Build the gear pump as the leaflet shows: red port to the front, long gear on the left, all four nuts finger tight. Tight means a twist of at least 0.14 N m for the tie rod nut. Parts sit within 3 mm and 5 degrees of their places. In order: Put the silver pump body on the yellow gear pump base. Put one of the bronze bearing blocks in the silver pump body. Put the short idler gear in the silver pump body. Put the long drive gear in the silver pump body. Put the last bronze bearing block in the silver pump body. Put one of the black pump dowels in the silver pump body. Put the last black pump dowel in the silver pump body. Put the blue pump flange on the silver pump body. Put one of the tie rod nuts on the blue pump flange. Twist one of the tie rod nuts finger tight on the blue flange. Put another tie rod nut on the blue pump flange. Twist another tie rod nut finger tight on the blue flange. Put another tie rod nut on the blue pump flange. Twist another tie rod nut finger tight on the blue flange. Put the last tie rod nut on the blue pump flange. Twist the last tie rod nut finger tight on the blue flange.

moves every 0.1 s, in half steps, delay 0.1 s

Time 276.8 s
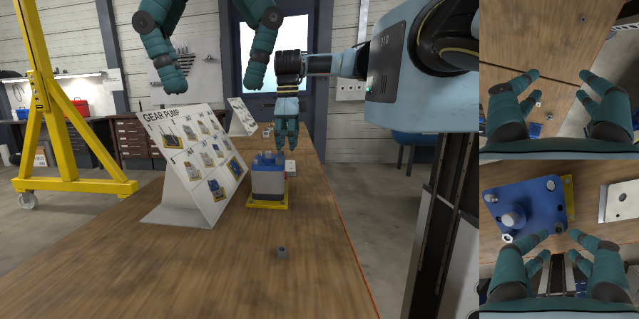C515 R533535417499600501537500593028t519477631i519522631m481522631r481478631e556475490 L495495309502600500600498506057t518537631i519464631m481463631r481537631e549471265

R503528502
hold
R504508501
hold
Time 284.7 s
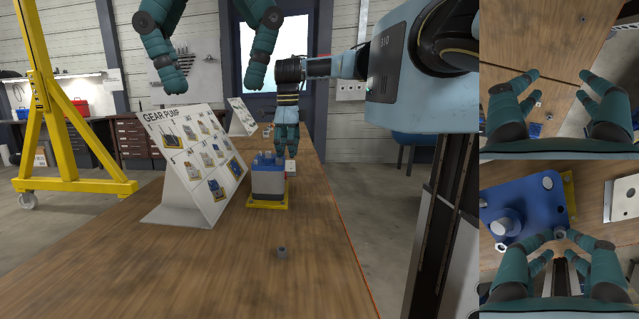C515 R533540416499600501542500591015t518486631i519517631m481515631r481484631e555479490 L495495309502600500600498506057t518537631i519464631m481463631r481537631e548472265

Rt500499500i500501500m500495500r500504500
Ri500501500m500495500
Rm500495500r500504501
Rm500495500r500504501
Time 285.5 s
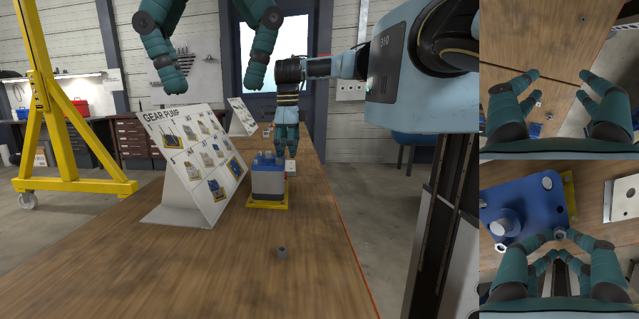C515 R533540416499600501542500591015t518485630i519517631m481505631r481492631e555479490 L495495309502600500600498506057t518537631i519464631m481463631r481537631e548472265

R500500500500524500500t500517492i500472486m500475483r500526484
R500500497498534499500t500522488i500464478m500469476r500532477
R498498496498536499500i500465479m500470477
R499498494500538500500
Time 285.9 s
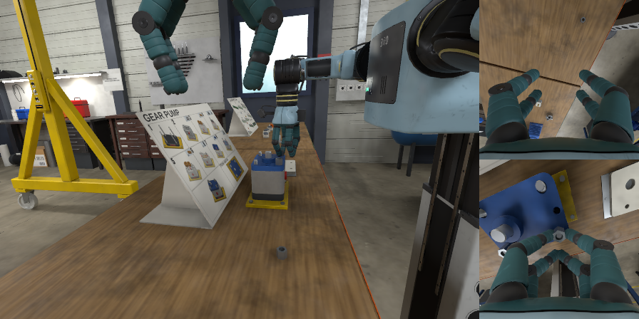C515 R533540416499600501554499584011t518488629i519515631m481502630r481495630e555479489 L495495309502600500600498506057t518537631i519464631m481463631r481537631e548472265

R498500496499538502500e496494495
R498500496499538502500t501520490i500464478
R498500499499536502500
R500500500499526502500
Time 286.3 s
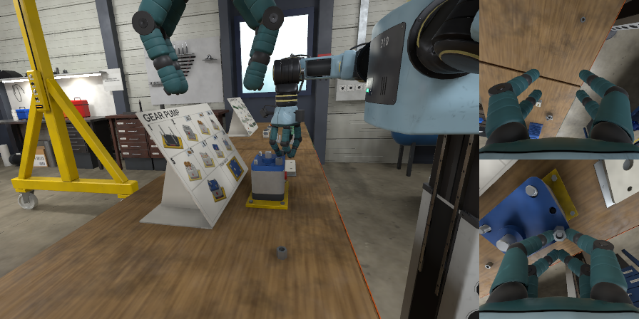C515 R533540415500600502571499571011t517488629i519516631m481503630r481494630e554478488 L495495309502600500600498506057t518537631i519464631m481463631r481537631e548472265

hold
R499500504
hold
hold
Rt501511495i500480491m500483490r500517490
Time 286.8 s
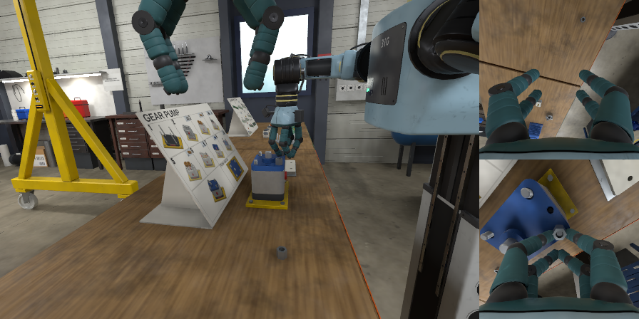C515 R533540415499600501577500564011t517488630i519515631m481503630r481494630e553478488 L495495309502600500600498507057t518537631i519464631m481463631r481537631e548472265

R499498504t501500500i500499500m500501500r500501500
Rt500498500i500502500m500502500r500498500
R499496504t500496500i500504500m500504500r500496500
R499490504t500489500i500510499m500515500r500486500
R500478503t501487500i500511499m500516500r500486500
R504456501t501490501i500506500
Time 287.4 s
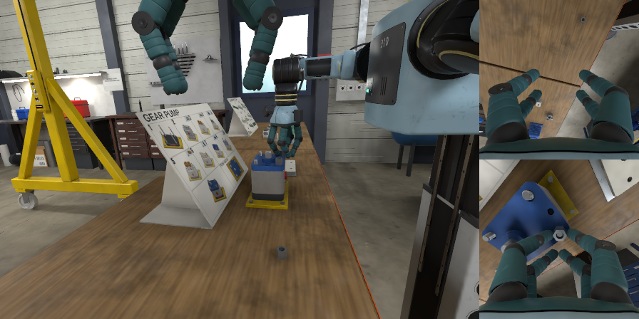C515 R532539415499600501577500564021t517483630i519520631m481509630r481489631e554478488 L495495309502600500600498506057t518537631i519464631m481463631r481537631e548472265

R504442501t501499501i500500501m500508500r500493500
R504442501i500497500
R503456502
R502474501
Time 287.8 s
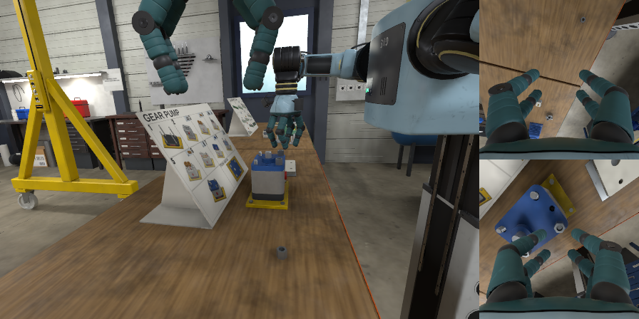C515 R532531415499600501577500564033t518475631i519525632m481522631r481477631e554474488 L495495309502600500600498506057t518537631i519464631m481463631r481537631e548472265

hold
hold
hold
hold
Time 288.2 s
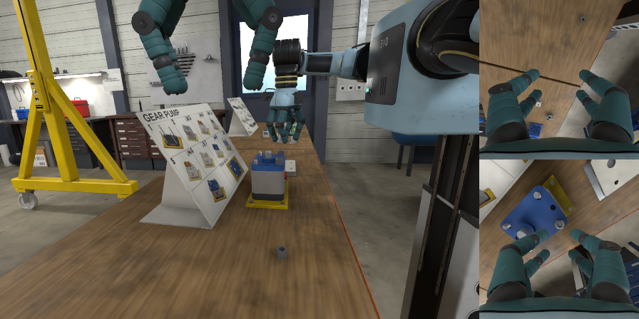C515 R532528415499600501577500564031t518477631i519524631m481523631r481477631e554473488 L495495309502600500600498506057t518537631i519464631m481463631r481537631e548472265

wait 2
R504504505500484500500t500502499i500497499m500497499r500503499
R505508506500466500500t500506499i500491498m500492498r500508498
R508512509500444500500t500502500i500497500m500498500r500502500
R511516508500436500500t500504499i500494499m500494499r500506499
